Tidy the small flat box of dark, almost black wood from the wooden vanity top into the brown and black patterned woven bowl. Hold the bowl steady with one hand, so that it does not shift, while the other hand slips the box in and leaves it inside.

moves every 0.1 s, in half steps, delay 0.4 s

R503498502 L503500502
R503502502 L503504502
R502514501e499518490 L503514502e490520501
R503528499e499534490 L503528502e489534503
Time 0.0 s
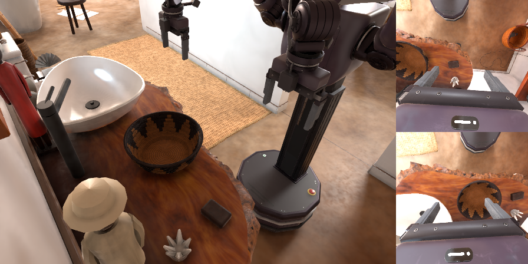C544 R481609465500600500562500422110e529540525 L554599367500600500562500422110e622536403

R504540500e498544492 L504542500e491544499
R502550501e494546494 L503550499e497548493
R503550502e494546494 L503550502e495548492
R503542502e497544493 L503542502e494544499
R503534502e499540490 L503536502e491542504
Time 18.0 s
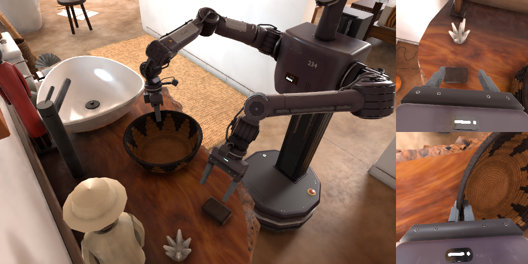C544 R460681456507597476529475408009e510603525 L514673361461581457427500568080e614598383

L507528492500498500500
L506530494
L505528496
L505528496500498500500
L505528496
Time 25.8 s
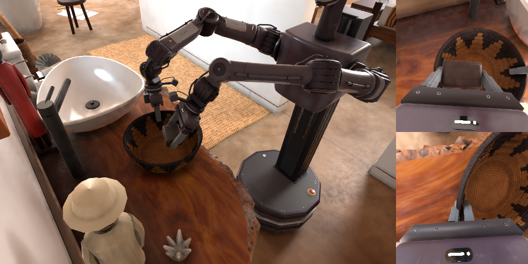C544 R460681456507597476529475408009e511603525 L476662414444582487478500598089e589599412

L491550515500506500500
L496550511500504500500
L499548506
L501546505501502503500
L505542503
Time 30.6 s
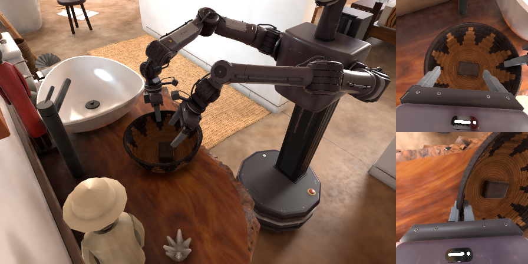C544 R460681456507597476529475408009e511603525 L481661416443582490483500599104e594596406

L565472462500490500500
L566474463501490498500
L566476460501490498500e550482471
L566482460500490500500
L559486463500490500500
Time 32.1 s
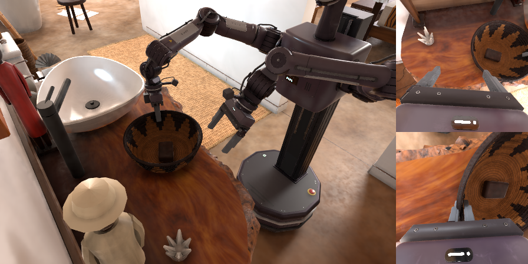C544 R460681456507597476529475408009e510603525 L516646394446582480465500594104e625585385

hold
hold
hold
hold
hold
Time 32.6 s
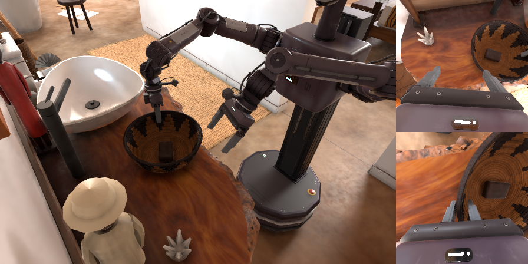C544 R460681456507597478529477407041e511603524 L516647394446582480465500593104e625585385

R503492502500500500508
R502484504
R501476505
R502468508
R503460511
R503456511
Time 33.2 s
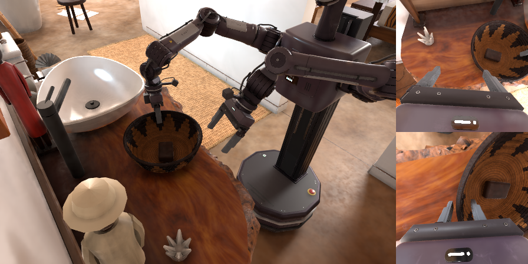C544 R460680457506597478529477407042e511602524 L516646394446582480465500594104e625585385

R502450513
R503446514500500500530
R508446514
R511448516
R517448519e516468505
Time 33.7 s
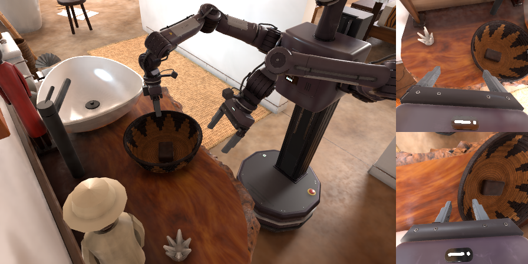C544 R459671459506597478529477407050e512597525 L516646394446582480465500594104e625585385

R521450519e520462510
R527452521e517468515
R529456522e515474518
R528464519e517476519
R527474516e514482515
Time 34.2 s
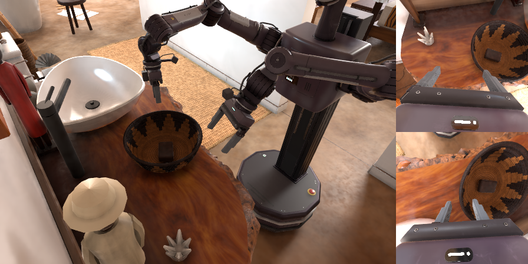C544 R461656464506597478529477407064e516589528 L516647394446582480465500594104e625585385

R524482514
R520488510
R511492504
hold
hold
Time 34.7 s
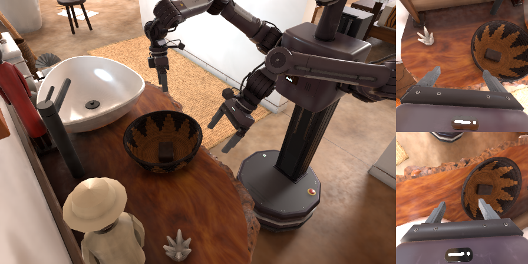C544 R468647469506597478529477407080e520583536 L516647394446582480465500594104e625585385

hold
hold
hold
hold
hold
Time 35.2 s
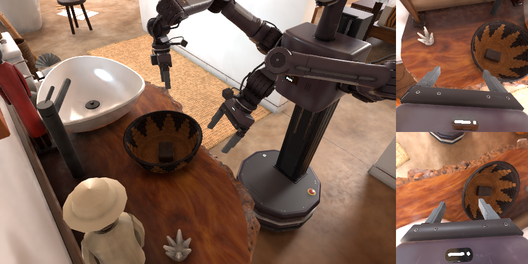C544 R469646470506597478529477407080e520583537 L516646394446582480465500594104e625585385

hold
hold
hold
hold
hold
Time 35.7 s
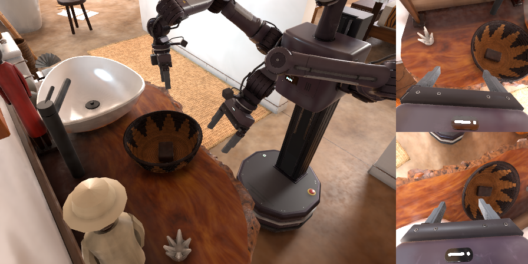C544 R469646470506597478529477407080e521583537 L516646394446582480465500594104e625585385

hold
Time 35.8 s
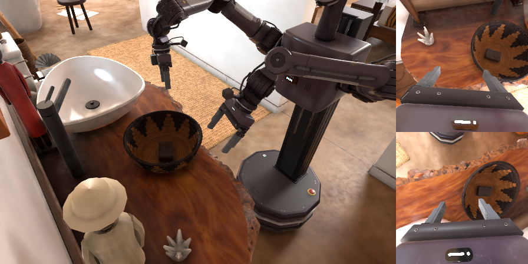C544 R469646470506597478529477407080e521583537 L516646394446582480465500594104e625585385

hold
R504498500
done
